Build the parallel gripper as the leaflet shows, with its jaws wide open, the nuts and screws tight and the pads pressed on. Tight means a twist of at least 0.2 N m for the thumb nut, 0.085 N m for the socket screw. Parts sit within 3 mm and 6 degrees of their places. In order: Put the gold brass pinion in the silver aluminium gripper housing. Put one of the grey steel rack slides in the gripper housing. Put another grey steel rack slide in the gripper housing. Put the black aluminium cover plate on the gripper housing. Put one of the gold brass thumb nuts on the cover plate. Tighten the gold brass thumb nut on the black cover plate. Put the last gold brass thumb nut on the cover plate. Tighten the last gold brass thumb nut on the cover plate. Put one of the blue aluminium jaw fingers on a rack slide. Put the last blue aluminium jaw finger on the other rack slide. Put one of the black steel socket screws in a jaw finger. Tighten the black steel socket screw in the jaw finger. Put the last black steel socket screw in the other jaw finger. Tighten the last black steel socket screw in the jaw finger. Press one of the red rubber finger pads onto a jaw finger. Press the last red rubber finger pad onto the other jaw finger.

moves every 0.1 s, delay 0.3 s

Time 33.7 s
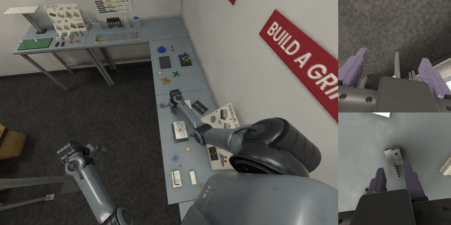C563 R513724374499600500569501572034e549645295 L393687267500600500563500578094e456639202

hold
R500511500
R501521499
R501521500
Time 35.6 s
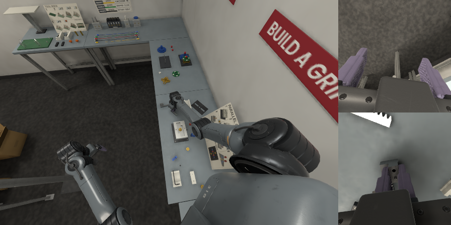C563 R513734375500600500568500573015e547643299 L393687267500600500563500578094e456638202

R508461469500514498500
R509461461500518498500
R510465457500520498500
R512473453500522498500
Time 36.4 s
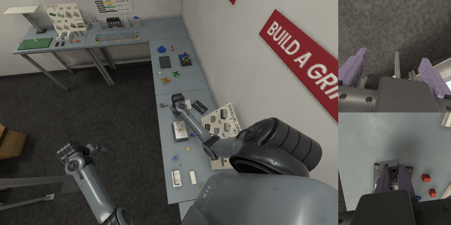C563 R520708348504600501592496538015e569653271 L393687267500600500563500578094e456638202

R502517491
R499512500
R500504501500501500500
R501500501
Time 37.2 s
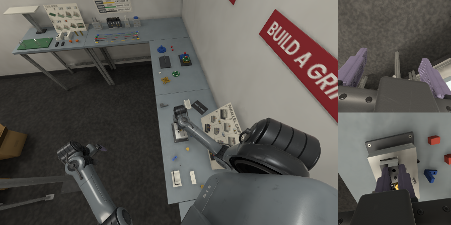C563 R524713333507600501599493515015e576652264 L393687267500600500563500578094e456638202

R500502501
R500504501
R500504500
R499502500
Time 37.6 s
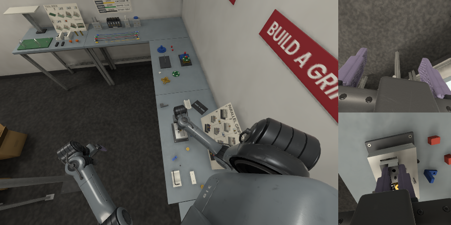C563 R524713333507600501599493515015e576652264 L393687267500600500563500578094e456638202

R499500500500500501500
R499500500500500503500
R499501500499500505500
R500502500499500505500
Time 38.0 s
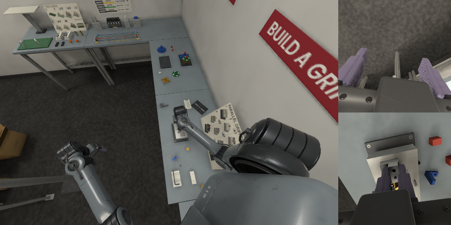C563 R523714333507600501599493515015e575652264 L393687267500600500563500578094e456638202

R500503500500500504500
R500504500
R500504500
R500503500
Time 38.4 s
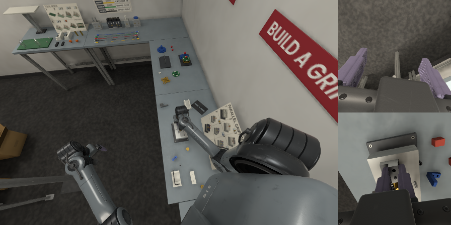C563 R524715333501600500599499515015e570653258 L393687267500600500563500578094e456638202

R500503500
R500504500
R500503501
hold
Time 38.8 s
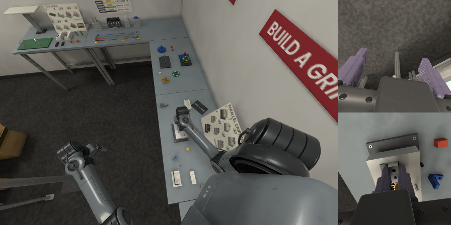C563 R524717333500600500599500515015e569653257 L393687267500600500563500578094e456638202

R500500500
hold
hold
R500501500500500500511
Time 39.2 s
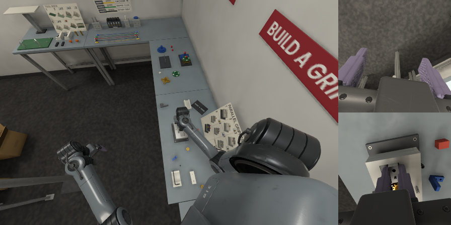C563 R524718333500600500599500515015e569653257 L393687267500600500563500578094e456638202

hold
hold
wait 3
R499495501500499500500
R497484503500497500500
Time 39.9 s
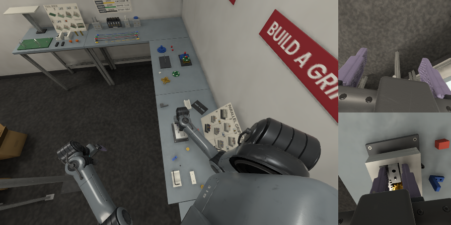C563 R524718333500600500599500515026e568653257 L393687267500600500563500578094e456638202

R491477513500489500500
R481477530500475500500
R472480542500465500507
R468483547500461500500
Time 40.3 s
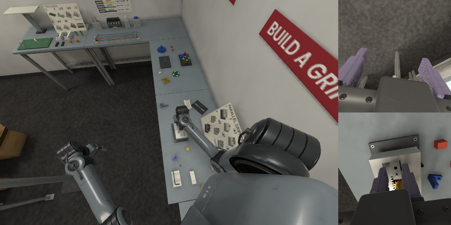C563 R522713335500600501597500523026e570653260 L393687267500600500563500578094e456638202

R468485547500460500500
R468485547500460500500
R468485547500460500500
R468485547500460500500
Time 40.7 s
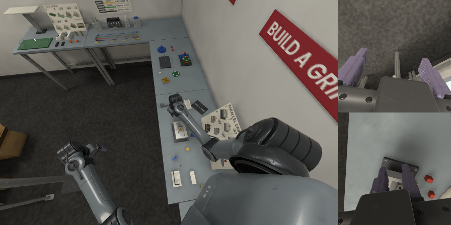C563 R507704357500600500563500578033e557651278 L393687267500600500563500578094e456638202

R468485547500460500500
R468486547500460500500
R472487541501465501500
R479490531501474501500
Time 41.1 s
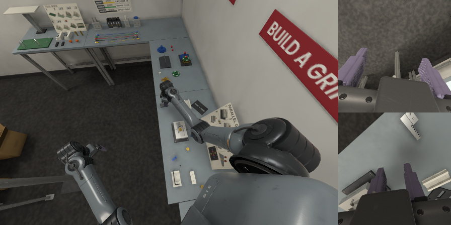C563 R492698378501600499506501600033e543641300 L393687267500600500563500578094e456638202

R488495518500484500500
R495498508500493500500
hold
hold
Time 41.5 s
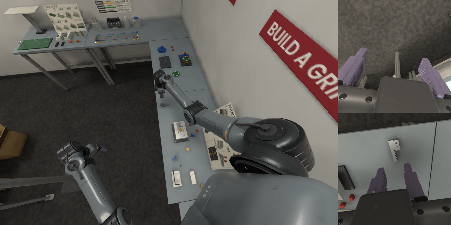C563 R484694389501600500473501596033e535627316 L393687267500600500563500578094e456639202

hold
R500501500 L500501500
R500506500e500509497 L500506500e500506500
R500514499e500516497 L500514500e500514500
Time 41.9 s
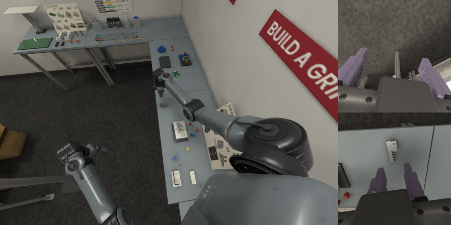C563 R484694390500600500471500596033e534626317 L393687267500600500563500578094e456638202

R500520499e500521499 L500520499e500519500
R500524501e500520501 L500524500e500521500
R500525501e500521501 L500525500e500521500
R500524500e501521500 L500524500e500521500
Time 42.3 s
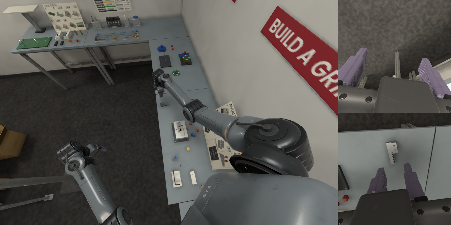C563 R482698394500600500472500596033e532629320 L391691272500600500563500578094e453640206

R500521500e501521500 L500521500e500521500
R500521500e501522500 L500521500e500521500
R500521500e501522499 L500521500e500521500
R500521500e500522499 L500520500e500521500
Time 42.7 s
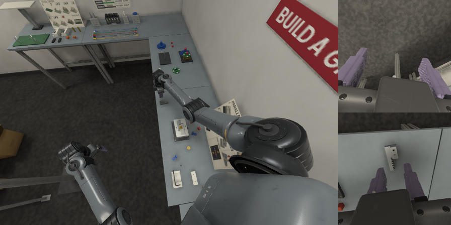C563 R482699390500600500473500596033e530629316 L389691270500600500564500577094e450641203

R500520500e500522499 L500520500e500521500
R500519500e501522499 L500520500e500521500
R500516500e501522499 L500516500e500521500
R500510500e501516499 L500509500e500515500
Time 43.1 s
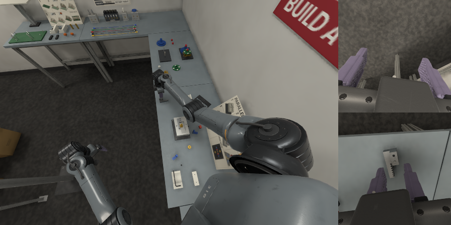C563 R482699392500600500473500596033e531628318 L390691271500600500564500577094e451640204

Re501506499
L500500501
hold
hold
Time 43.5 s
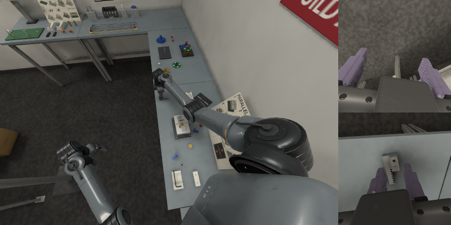C563 R483690393500600500475500597033e531623318 L388682274500600500565500576094e448634206

hold
hold
hold
hold
R500510499
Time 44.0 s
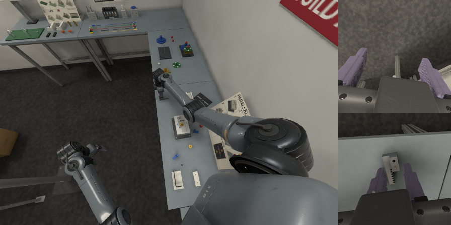C563 R483690393500600500475500597033e531623318 L388683274500600500565500576094e449634206

R500520499
R500522499501500501500
R500517500
R501510500500500500500
R500503501
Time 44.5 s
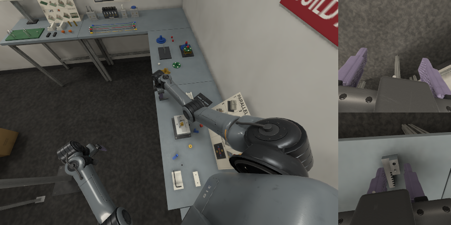C563 R483696393500600500475500597033e531622319 L388683274500600500565500576094e449634206

hold
R500500500500500500466
R500500499
hold
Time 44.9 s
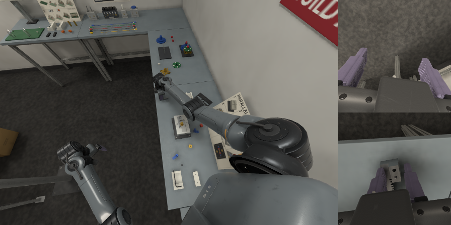C563 R483699393500600500475500597033e530621320 L388683274500600500565500576094e449634206

hold
hold
hold
hold
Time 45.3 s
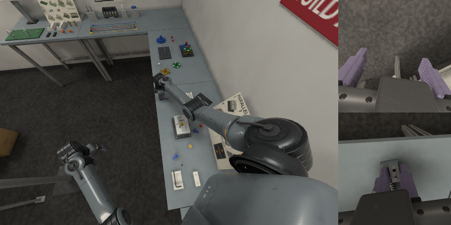C563 R483699393500600500475500597016e530621320 L388683274500600500565500576094e449634206

hold
R500499500 L500498500
R500494500e500493500 L500494500e500493500
R500487500e500485501 L500487500e500486500
R499479502e500480501 L499481501e500481500
R500474501e501482499 L500477500e500480500
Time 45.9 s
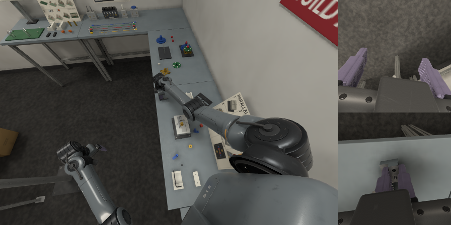C563 R483698393500600500475500597015e530620320 L389681274500600500565500576094e449633206

R500473500e501482498 L500475500e500479500
R500478499e500480499 L500478500e500479500
R500479500e500479500 L500479500e500479500
R500478501e500479500 L500479500e500479500
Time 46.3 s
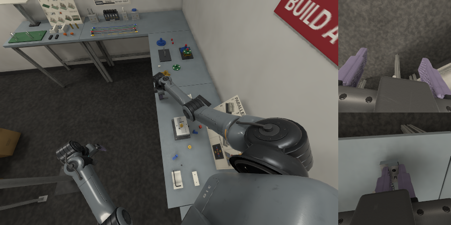C563 R482699392500600500473500596015e531623319 L390683271500600500563500577094e451636204

R500479501e500479500 L500480500e500480500
R500480500e500480500 L500481500e500480500
R500479500e500480500 L500480500e500480500
R500480500e500479500 L500481500e500480500
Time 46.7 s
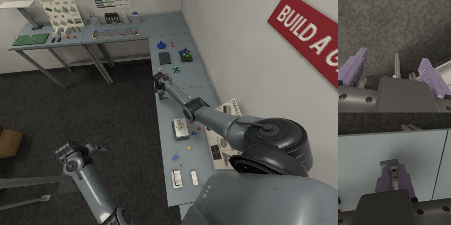C563 R482700390500600500473500596015e530624317 L389683270500600500564500577094e450636203

R500480500e500479500 L500480501e500479500
R500479500e500479500 L500479500e500479500
R500480501e500478501 L500481500e500479500
R500486501e499478502 L500487500e500481500
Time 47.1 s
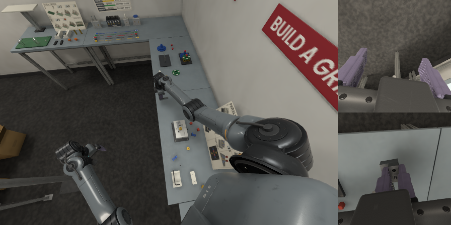C563 R483701392500600500473500596015e531625319 L390685271500600500564500577094e451638205

R500493500e499486502 L500494500e500489500
hold
hold
L500499501
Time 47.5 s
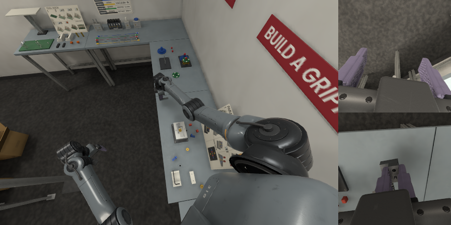C563 R485703389500600500473500596015e534624317 L393686268500600500564500577094e454637202

hold
hold
hold
Re503495507
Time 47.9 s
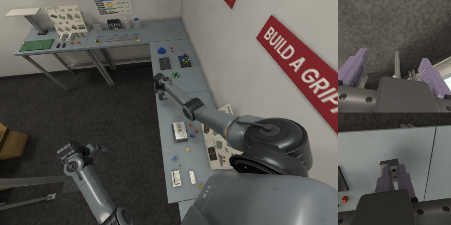C563 R485703389500600500473500596015e534625317 L393687268500600500564500577094e454638202

Re504491512
Re503488513
Re502487513
Re500485513
Re498483513
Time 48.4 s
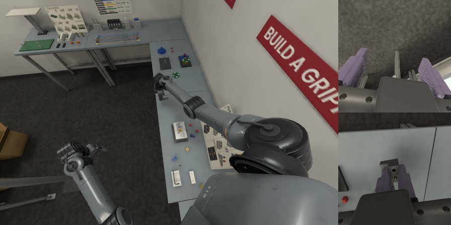C563 R485703389500600501473499596015e535621321 L393687268500600500564500577094e454638202

Re496480513
Re493478512
Re490477511
R500499500500499500500e489477509
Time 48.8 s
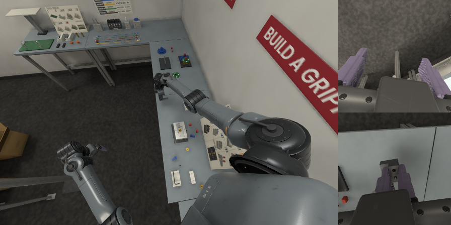C563 R485703389500600500473499596015e535614326 L393687268500600500564500577094e454638202

R503500494500490500500e499492504
R506502486500480501500e514511500
R512505475500472501500e531525498
R516507465500466501500
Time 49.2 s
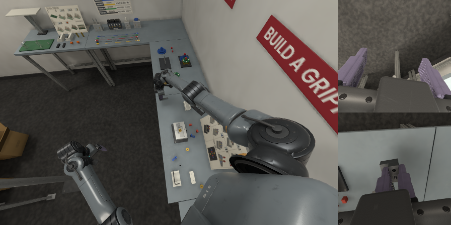C563 R485703388499600501467499594015e532607330 L393687268500600500564500577094e454638202

R520507458499465501500
R523506453499467501500
R526505451500471502500
R527504450500475502500e554513492
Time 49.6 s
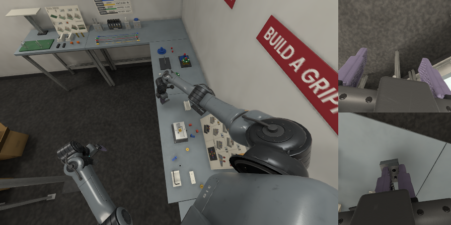C563 R490706377498600501432498573015e549619327 L393687268500600500564500577094e454638202

R528504451500478501500e550506493
R527503452500479501500
R527503451500480501500
R528503452501482501500
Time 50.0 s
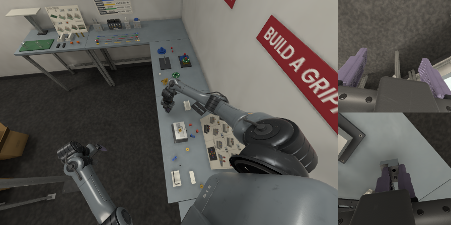C563 R504708353496600500407496536015e572626323 L393687268500600500564500577094e454638202

R528503453501483501500
R527502452500484501500
R526504454500485501500
R526507456501485501500e530488494
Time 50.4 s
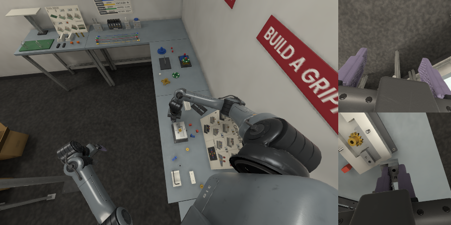C563 R514710334495600500401495511015e591626319 L393687268500600500564500577094e454638202

R521511466501488501500
R510516483
R502514495
R500506500500500500500
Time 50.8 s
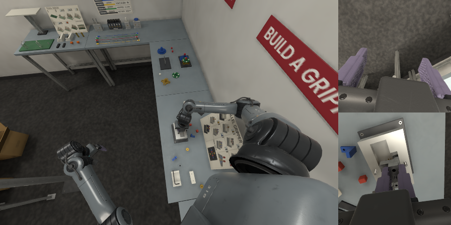C563 R526712314494600499401494488015e603622315 L393687268500600500564500577094e454638202

R501501501
hold
hold
hold
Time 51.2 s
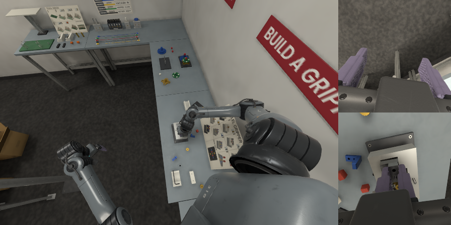C563 R527717311493600499401493486015e604623314 L393687268500600500564500577094e454638202

R499501500
R499504500
R499504500
R501502500
R501501500500500499500
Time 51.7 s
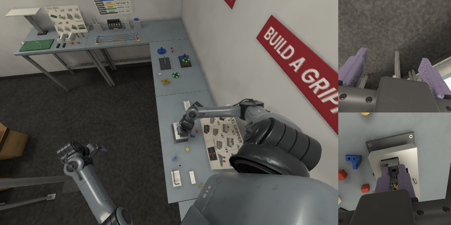C563 R527718311493600499401493486015e603623314 L393687268500600500564500577094e454638202

R501501500500500498500
R500502500501500496500
R500502500501500495500
R500503500500500496500
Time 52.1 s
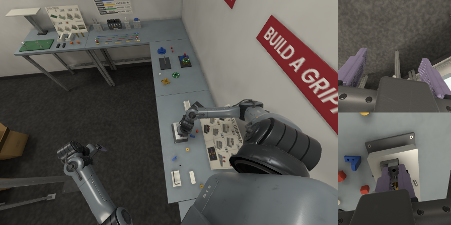C563 R527719311494600499401494486015e602624314 L393687268500600500564500577094e454638202

R500503501
R500503500
R500504500
R500504500
